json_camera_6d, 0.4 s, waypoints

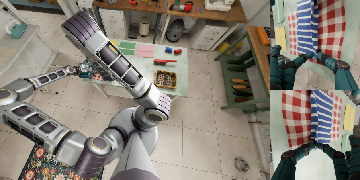R -261 -203 1142, -9 -24 97, 11 -97 -23, 5, tips 0 -19 230, 37 144 222, 0 14 232, -37 144 222. L -493 -227 1154, 24 -19 95, -11 97 22, 12, tips 0 21 231, 37 -144 222, 0 -19 233, -37 -144 222. Camera 1040, 0 -36 -93
{"right": {"position": [-0.261, -0.203, 1.142], "rotation": [-0.990, -0.085, -0.115, 0.110, -0.967, -0.230], "gripper": 0.005, "thumb": [0.000, -0.019, 0.230], "index": [0.037, 0.144, 0.222], "middle": [0.000, 0.014, 0.232], "ring": [-0.037, 0.144, 0.222]}, "left": {"position": [-0.493, -0.227, 1.154], "rotation": [0.965, 0.158, -0.208, -0.111, 0.969, 0.219], "gripper": 0.012, "thumb": [0.000, 0.021, 0.231], "index": [0.037, -0.144, 0.222], "middle": [0.000, -0.019, 0.233], "ring": [-0.037, -0.144, 0.222]}}

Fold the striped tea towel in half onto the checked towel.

{"right": {"position": [-0.261, -0.203, 1.131], "rotation": [-0.990, -0.085, -0.116, 0.110, -0.967, -0.228], "gripper": 0.046, "thumb": [0.000, -0.039, 0.232], "index": [0.037, 0.164, 0.207], "middle": [0.000, 0.036, 0.235], "ring": [-0.037, 0.164, 0.207]}, "left": {"position": [-0.493, -0.226, 1.145], "rotation": [0.965, 0.159, -0.208, -0.113, 0.970, 0.215], "gripper": 0.045, "thumb": [0.000, 0.038, 0.232], "index": [0.037, -0.164, 0.207], "middle": [0.000, -0.035, 0.234], "ring": [-0.037, -0.164, 0.207]}}
